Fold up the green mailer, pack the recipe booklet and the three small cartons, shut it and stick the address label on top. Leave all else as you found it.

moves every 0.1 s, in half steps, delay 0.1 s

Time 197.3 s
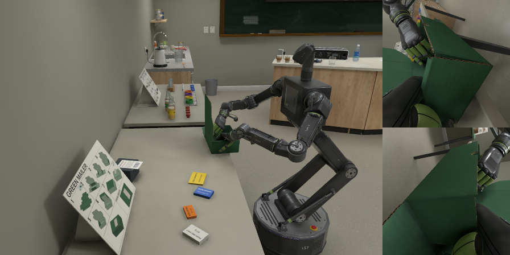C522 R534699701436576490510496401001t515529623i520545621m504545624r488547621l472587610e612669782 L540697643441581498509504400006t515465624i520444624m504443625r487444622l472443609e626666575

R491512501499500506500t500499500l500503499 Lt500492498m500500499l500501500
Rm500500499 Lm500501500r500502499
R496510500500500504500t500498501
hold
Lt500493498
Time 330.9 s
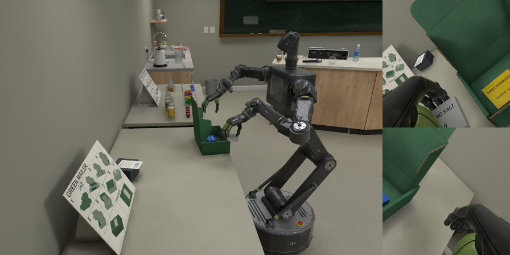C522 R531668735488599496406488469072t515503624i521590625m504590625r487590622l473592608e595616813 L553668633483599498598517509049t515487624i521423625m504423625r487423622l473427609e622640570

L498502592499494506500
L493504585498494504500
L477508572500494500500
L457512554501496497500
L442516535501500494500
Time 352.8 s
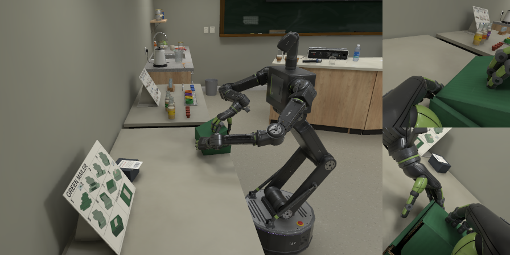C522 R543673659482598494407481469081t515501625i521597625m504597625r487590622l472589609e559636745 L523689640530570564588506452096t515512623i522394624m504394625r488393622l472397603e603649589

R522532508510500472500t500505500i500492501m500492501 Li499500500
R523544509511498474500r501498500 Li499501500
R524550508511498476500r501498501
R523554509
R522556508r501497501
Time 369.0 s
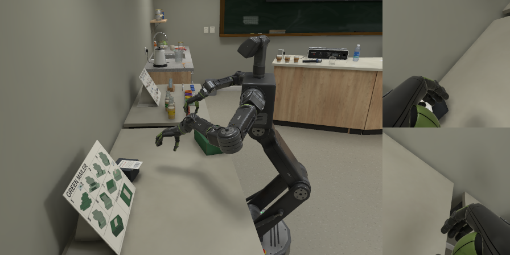C522 R498668725488599501401488509035t515522624i521571625m504572625r488573622l473574610e587620772 L466668598473596509590529466063t515493624i521416625m504413625r488411622l473413609e536624518

L481506463512498533500t500489500i500506500m500512500r500512500l500510500
L482506464511500531500t500491500i500505500m500505500r500511500l500506500
L482508464509498532500t500498500i500503500m500505500r500505500l500503500
L482508464510498534500t500498500m500503500r500503500
L480508465512500533500t500498500i500502500m500502500
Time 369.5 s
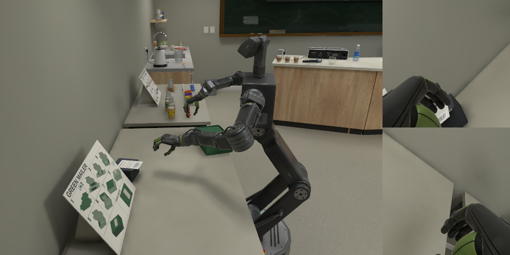C522 R498668725488599501401488509035t515522624i521571625m504572625r488573622l473574610e587621772 L459670589445582518577558472039t515480624i521427625m505426625r488426622l473425609e545619513

L479508468512500533500t501489498i500506499m500503499
L481508467512498533500t500497500i500502500m500501500
L480508465512498533500t500501500i500499500
L478514469511500531500
L474520474508500528500
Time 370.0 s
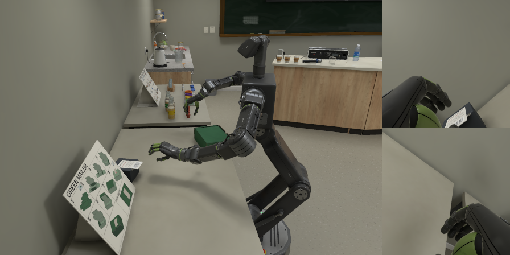C522 R498668725488599501401488509035t515522624i521571625m504572625r488573622l473574610e587621772 L452673579423559526556581481032t515476624i521430625m505428625r488427622l473425609e547625514

L471532485506500520500
L470542493506500513500
L473538499
L482526502
L492512503
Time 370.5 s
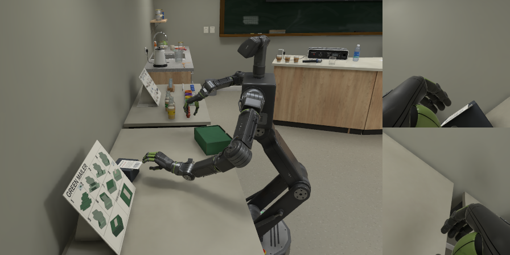C522 R498668725488599501401488509035t515522624i521571625m504572625r488573622l473574610e587621772 L444682577417547529544588485034t515478624i521428625m505428625r488427622l473425609e545640520

hold
hold
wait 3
L501496497
hold
hold
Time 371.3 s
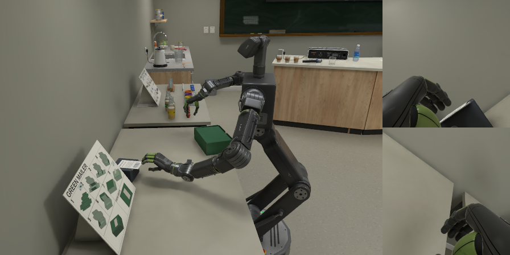C522 R498668725488599501401488509035t515522624i521571625m504572625r488573622l473574610e587621772 L443683577417547529545588485034t515478624i521428625m505428625r488427622l473425609e545642521

hold
L496498500e492498503
L488498503
L477498505
L470498505
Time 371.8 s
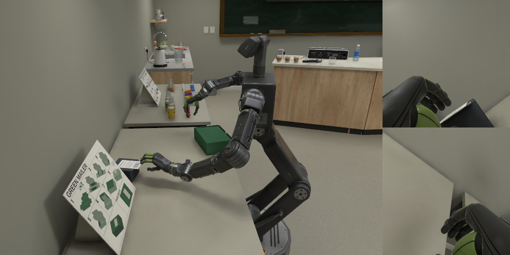C522 R498668725488599501401488509035t515522624i521571625m504572625r488573622l473574610e587620772 L441683577417547529545588485034t515478624i521428625m505428625r488427622l473425609e543642522

L468496506
L470496505498498501500
L477498505
L485498503
L494498502
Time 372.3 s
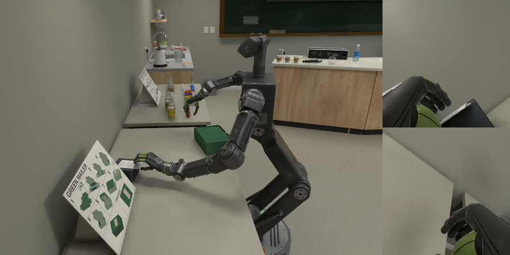C522 R498668725488599501401488509035t515522624i521571625m504572625r488573622l473574610e587620772 L432683578416547528544588485034t515478624i521428625m505428625r488427622l473425609e539646526

hold
hold
Lt500496500i500504500m499505500r500505500l500505500
hold
Lt500496500i500504500m500505500r500505500l500505500
Lt500497500i500504500m500505500r500505500l500505500
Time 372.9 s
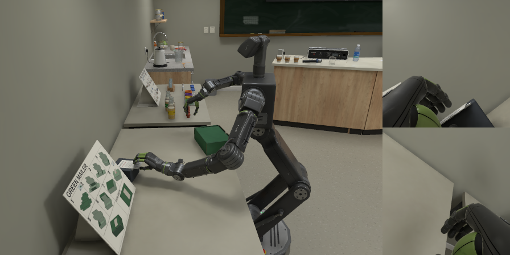C522 R498668725488599501401488509035t515522624i521571625m504572625r488573622l473574610e587620772 L432683579416547528544588485027t515474624i521432625m504433625r488432622l473429609e539646526

Lt500497500i500504500m500505500r500505500l500505500
Lt500497500i500504500m500505500r500505500l500505500
Lt500496500i500504500m500505500r500505500l500505500
Lt500496500i500504500m500505500r500505500l500505500
Lt500496500i500504500m500505500r500505500l500504500
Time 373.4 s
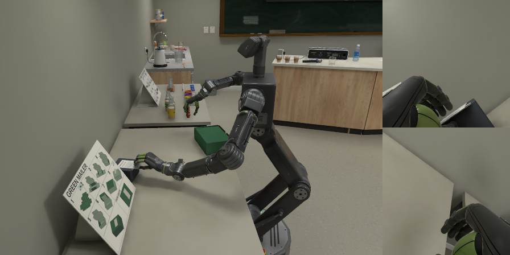C522 R498668725488599501401488509035t515522624i521571625m504572625r488573622l473574610e587620772 L432683579416547528544588485016t515470624i521438625m504440625r488439622l473437609e539646526

Lt499496500i500504500m500505500r500505500l500505500
Lt499496500i500504500m500505500r500505500l500504500
Lt500496500i500504500m500505500r500505500l500505500
Lt500496500i500505500m500504500r500505500l500505500
Lt500496500i500505500m500501500
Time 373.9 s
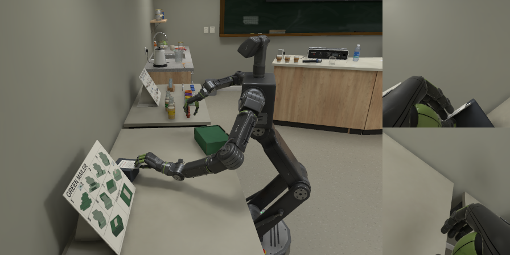C522 R498668725488599501401488509035t515522624i521571625m504572625r488573622l473574610e587620772 L432683579416547528544588485004t515464624i521444625m504447626r488447622l473444609e539646526

Lt500501500i500505500
Lt501494498i500502499m500504498r500504500l500504500
Lt502483494i500507497m501507497
Lt503473488i499511494m501509496r500504498
Lt503473488i499512494m501509495r501506497
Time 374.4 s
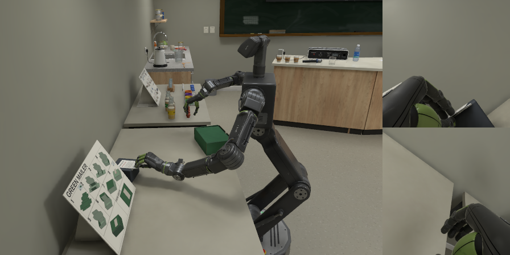C522 R498668725488599501401488509035t515522624i521571625m504572625r488573622l473574610e587620772 L432683579416546528544589485000t515461624i521448625m504448626r487450623l473450609e539646526

L503498501i499513494m501510495l500501500
L506494498
L511488498r501506497
L518480498
L522472498
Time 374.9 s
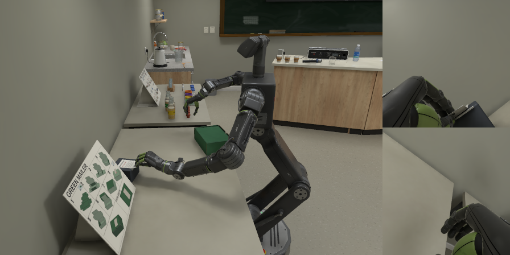C522 R497668725488599501401488509035t515522624i521571625m504572625r488573622l473574610e587620772 L433681578416547528544588485000t516459623i522448625m505449625r487451622l473451609e539645525

L519468497
L518460498t502479490i498514493m499509495r500501500
L521450499
L521436499
L516424499
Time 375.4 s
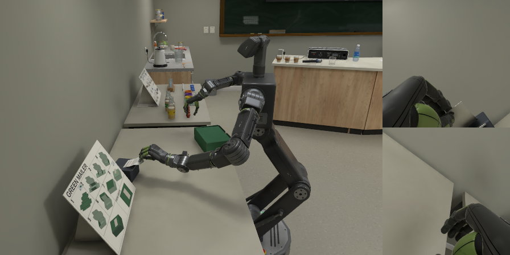C522 R498668725488599501401488509035t515522624i521571625m504572625r488573622l473574610e587620772 L438670578416547528545588485000t515457622i520447625m503449625r488455620l473451609e543638520

L516418506501502497500t502480491i500515493r500501500
L521420515498502494500
L542440535495502484500
L561462554492502477500
L572476563490502473500
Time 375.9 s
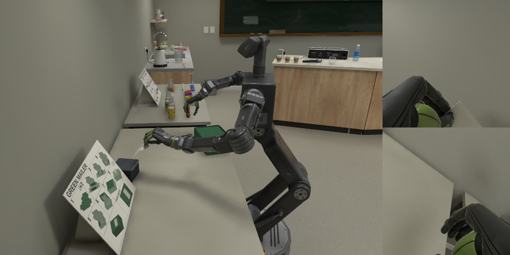C522 R498668725488599501401488509035t515522624i521571625m504572625r488573622l473574610e587620772 L446652583421555527552583482000t515457622i518447625m503450625r488456620l473451609e546622514

L576484565490502470500
L578486566490504470500
L573488562490504470500
L558490549492502477500
L539494534495502484500
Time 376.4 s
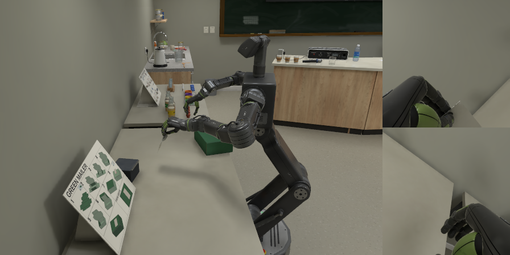C522 R498668725488599501401488509035t515522624i521571625m504572625r488573622l473574610e587620772 L467648600439576523571565473000t515457623i518447625m503450625r488456620l473451609e546615513

L520498516496502491500
Lt502481492i502516493
L500498500
hold
hold
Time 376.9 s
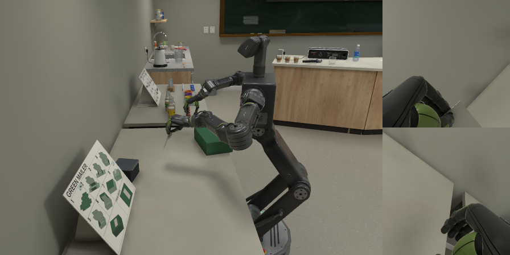C522 R498668725488599501401488509035t515522624i521571625m504572625r488573622l473574610e587620772 L471648603444580521575560471000t515457623i517447625m503450625r488456620l473451609e544618514

hold
Lt501481491i503517492 B496497503
B490491508
B484484515
L510494505 B477478520
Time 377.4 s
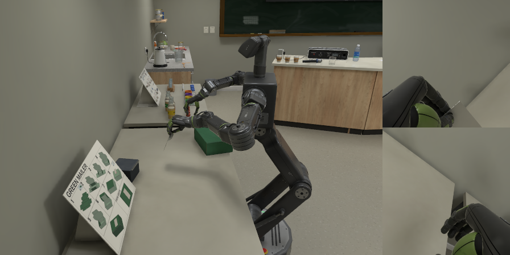C522 R499668725488599501401488507035t515522624i521571625m504572625r488573622l473574610e588620773 L474649602444580521575560473000t514457623i517447625m503450625r488456620l473451609e548618514

B471473525
B466468530
B461463534
Lt500481492 B458459538
B455456540
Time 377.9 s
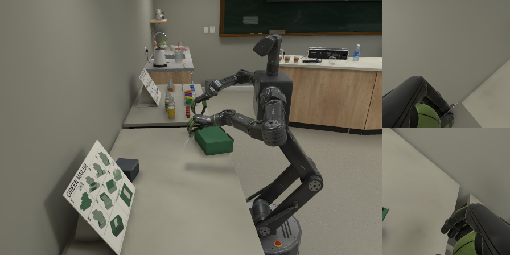C522 R512668728488599500401488496035t515522624i521571625m504572625r488573622l473574610e594620784 L501649603442580514578560481000t514457623i517447625m503450625r488456620l473451609e580618522

B453454542
B452453543
B451453544
B452453543
Lt500481491i503518491 B454455541
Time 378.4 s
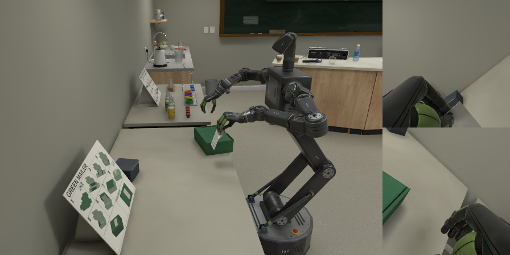C522 R529668734488599497403488480035t515522624i521571625m504572625r488573622l473574610e600620803 L539648609440580504580560494000t514458623i517447625m503450625r488456620l473451609e630618542

B456458539
B459461536
Lt499481491i500515493 B464465532
B469470528
B474475523
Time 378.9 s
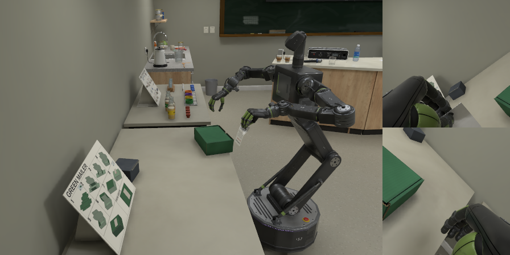C522 R543667742488599496407487466035t515522624i521571625m504572625r488573622l473574610e604620820 L570648619440580496580560505000t514458623i517448624m503450625r488456620l473451609e671618566

Li503517492 B480481518
B486487512
B493494506
Lt499481492i501515493
hold
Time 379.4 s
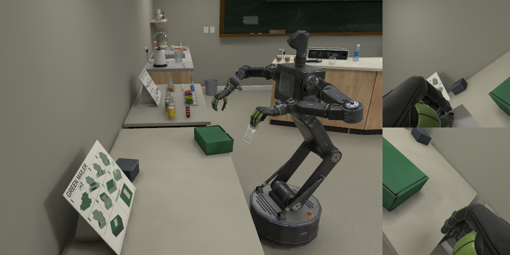C522 R548668745488599495408487462035t515522624i521571625m504572625r488573622l473574610e604620827 L581648624440580492579560509000t514458623i520448624m503449625r488456620l473451609e687618578

Li499513494
Li497509496
Lt501485493i497507497
Lt503489496m502508496
hold
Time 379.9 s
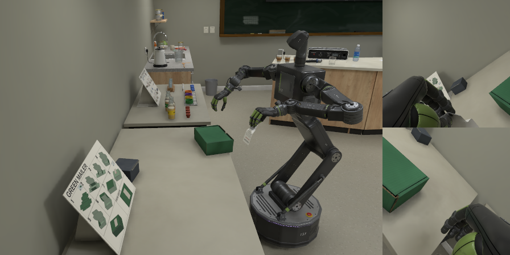C522 R547668744489599495408488462035t515522624i521571625m504572625r488573622l473574610e604620827 L580648623440580493579560509000t511458623i521448625m503449626r488456620l473451609e687618578

hold
R493498493500496500500t500501500i500499500m500499500r500497500l500497500 L491500513499500503500t503488496m501509495
R486498485502490499500t501506499i500496499m500498499 L478500529500500507500
R474496474502482499500t500501500i500499500m500499500 L460502549498498511500
R463496465503476498500t501507499i500497499m500498499 L445504566496498517500t504488496
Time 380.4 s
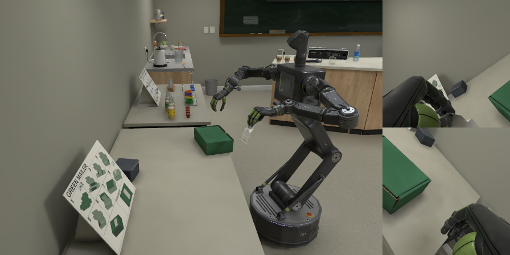C522 R545668742489599495411488457030t515525624i521569625m504571625r488570622l473572610e603621826 L577649627437578492577563509000t512459623i521448625m505449626r488456620l473451609e683624579

R456494457503472498500t500498500i500501500m500501500 L438504578498498518500
R452492455503468498500t500505500i500498500m500499500 L436504582498498518500t505487496e405606566
R451492453503468498500t499497501i500501501 L436504585497498521500e410588575
R452492452503468501500 L436504585497498521500e417576582
R454492451503468501500t500497500 L437504583497498521500t506486494i499509496m499510494e426564584
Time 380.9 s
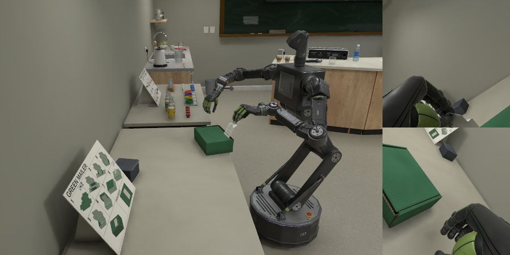C522 R531667730493600496426493433028t515527624i521569625m504570625r488570622l473572610e591623815 L559650649425565489565576509000t512459623i521448625m505449626r488456620l473451609e658655595

R452492452503468498500 L437504583497498521500e432550587
R452492452503468498500 L436508582497498521500t507483493i499511495e439540587
R454494454504468500500 L438514578497500521500t507480492i499512495m502507497r500501499e448530581
R456494454504470500500 L449526561499500520500t508479491i498513494m503505498
R461492458503472501500 L465538542498500518500t507479491m503507497
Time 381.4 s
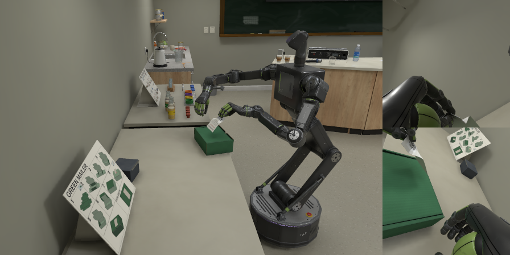C522 R517666717497600498450497413030t515524624i521569626m504570625r488570622l473572610e579623798 L540653672414549486549587508000t513457623i522450624m502450625r488457620l473451609e641668619

R473494470503480501500 L484542523497500514500t506482492m502509495r500499501
R484496479503488501500 L497534507499500510500t507486494m501510495
R493496490501494502500 L502518499t507490497i501510496m500509495
hold
L502500499t506486495m500506497
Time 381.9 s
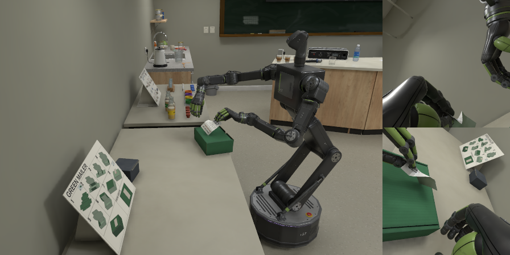C522 R511665711497600500463499407030t515524624i521569626m504570625r488570622l473572610e574623785 L536661676410541485540591507000t515458624i521449624m504453624r488456620l473451609e640672627

Li499509496m500501499
Lt503485494m501500500
L503494498t503484494i498510496m500502500
L502492496m500503499
L501488497i499512495m500504498
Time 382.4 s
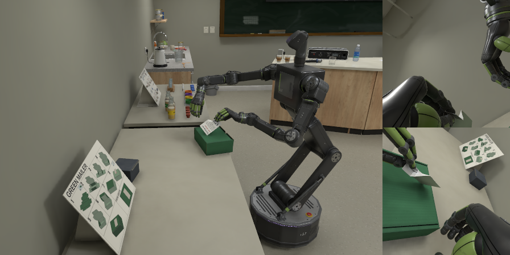C522 R511665711497600500463499407030t515524624i521569626m504570625r488570622l473572610e574623786 L536661676410541485540591507000t515457624i521448625m504453624r488456620l473451609e640672627

L502484499t504485494m501503499
L502486499m501502499
L502490499t503484493m501503498
hold
Lt503483493m500505498
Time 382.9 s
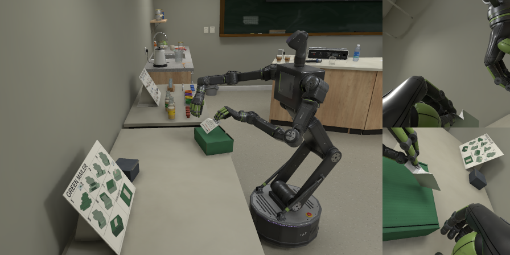C522 R511665711497600500463499407030t515524624i521569626m504570625r488570622l473572610e574623786 L536658676410541485541591507000t516457624i524450625m504453624r488456620l473451609e640672627

hold
Lt503482493i496512495
Lt502486495i497510496m501503499
Lt501495498i499504498m500500499
Lt501501500i502500500m500498500r500499500l500499500
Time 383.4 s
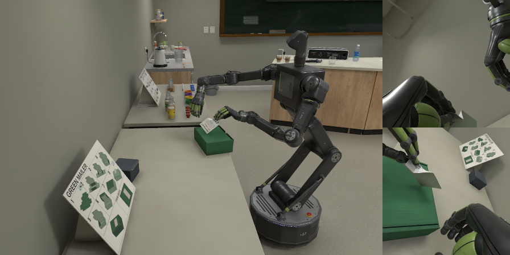C522 R511665711497600500463499407030t515524624i521569626m504570625r488570622l473572610e574623786 L536658676410541485540591507000t516457624i522449625m504454625r488456620l473451609e640672627

Lt500504500i501497500m500496500r500496500l500496500
Lt500505500i501495500m500495500r500494500l500495500
Lt499511500i501488501m500491499r499485502l499489500
Lt499512500i499492500m500488500r500488501l500492500
Lt499512500i498496500r500491501l500494500
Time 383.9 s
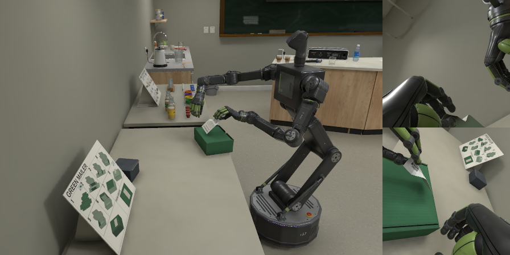C522 R511665711497600500463499407030t515524624i521569626m504570625r488570622l473572610e574623786 L536658676410541485540591507007t516465624i524440626m504446624r487445621l472443609e640672627

Lt499508500i497500499m500495501r500496500l500495500
Li498500500r500497500
Lm500500501
Lt500499500
hold
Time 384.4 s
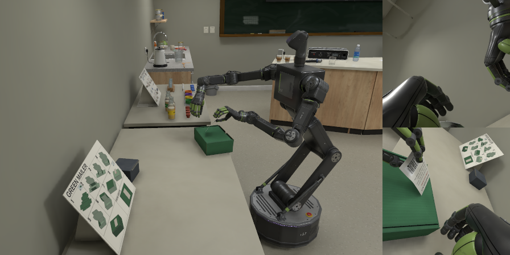C522 R511665711497600500463499407030t515524624i521569626m504570625r488570622l473572610e574623786 L536658676410541485540591507021t515475624i521438625m504439625r488438621l472436609e640672627

Lt500497501
Lt500497501
Lt500497501
Lt500497500
Lt500497500
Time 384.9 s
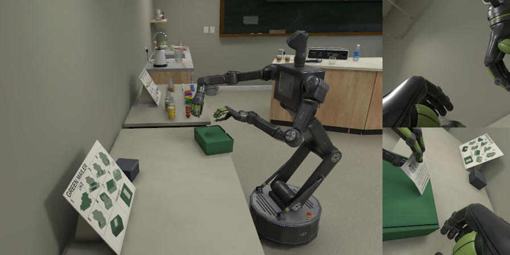C522 R511665711497600500463499407030t515524624i521569626m504570625r488570622l473572610e574623786 L536658676410541485540591507018t515471625i521438625m504439626r488438621l472436609e640672627

hold
hold
Lt500499499
hold
Lt500500499
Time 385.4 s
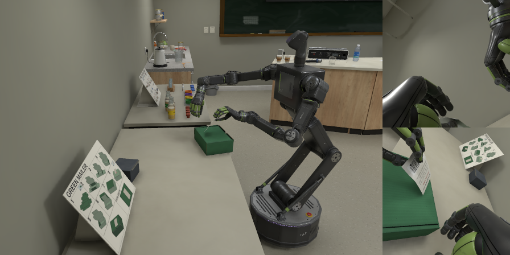C522 R511665711497600500463499407030t515524624i521569626m504570625r488570622l473572610e574623786 L536658676410541485540591507015t515468624i521438625m504439626r488438621l472436609e640672627

L502498499504496502500t500501500
L502498499508492505500
L501498502513486509500t500499500i500501500m500501500r500505500l500505500e492508532
L499498503518480510500t500495499i500503499m500502499r500506500l500506500
L499500503520478509500t500499500i500501500m500499500r500499500l500499500
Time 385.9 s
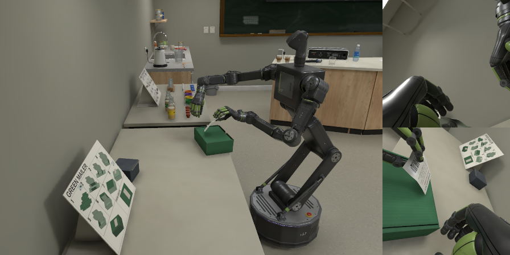C522 R511665711497600500463499407030t515524624i521569626m504570625r488570622l473572610e574623786 L536658676410538481535592517014t515468624i521439625m504439625r488440622l472439609e639673631

L499498503520478509500i500499500m500499500
L498496501518480510500t500502501
L498498501518480510500
L500500500514484507500
L502498499509490503500
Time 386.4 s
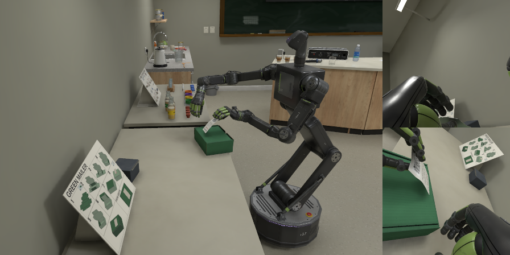C522 R511665711497600500463499407030t515524624i521569626m504570625r488570622l473572610e574623786 L535658677411536470523589540014t515468624i521439625m504439625r488438622l472436609e637676645

L502498499
L503498501501498502500
hold
hold
hold
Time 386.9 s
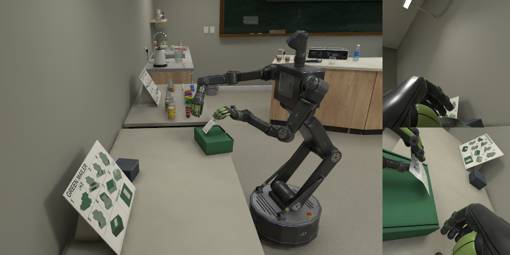C522 R511665711497600500463499407030t515524624i521569626m504570625r488570622l473572610e574623786 L535658677412535468520588543014t515468625i521439625m504439625r488438622l472436609e636676648

hold
L502500499
R502496496 L502506499
R506498484500496500500 L502512499
R510498465502490499500 L502516499t500499500
R519500438502484499500 L504518500
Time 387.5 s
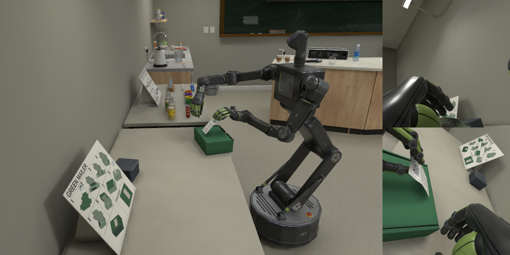C522 R511665710497600499464498407030t515524624i521569626m504570625r488570622l473572610e574623785 L535660677412535468520588543014t515468625i521439625m504439625r488438622l472436609e636676648

R526500414502478499500 L507518500
R528502403503474498500 L510514501
R529502401504474500500e490488404 L513514501
R529502401504474500500 L514514503
R527504406502474499500 L514514503
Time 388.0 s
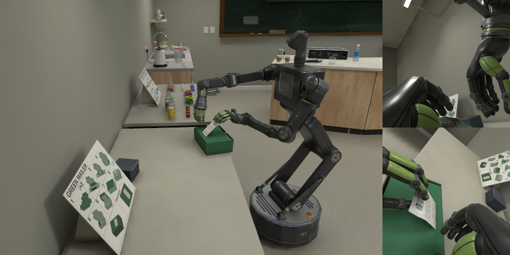C522 R517666687499600502484502401030t515524624i521569626m504570625r488570622l473572610e570622764 L536665677412535468520588543014t515467625i521439625m504439625r488438622l472436609e638677649

R523512425502480499500 L511514502
R518520450502486499500 L508514502t500501500
R513528475 L508512502
R510532493 L508512502
R507530503 L507512503
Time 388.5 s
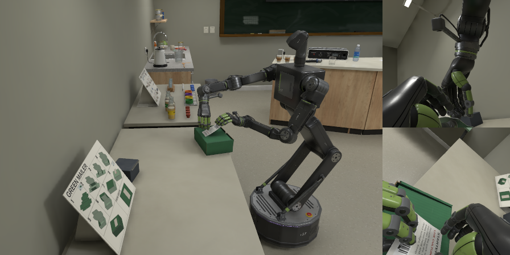C522 R521671669500600504501504400030t515524624i521569626m504570625r488570622l473572610e572622743 L539669678412535468520588543014t515468625i521439625m504439625r488438622l472436609e640678649

R505524504 L504512502
R505520504 L503508501
R506516501 L503504501
R506516501
R506516501
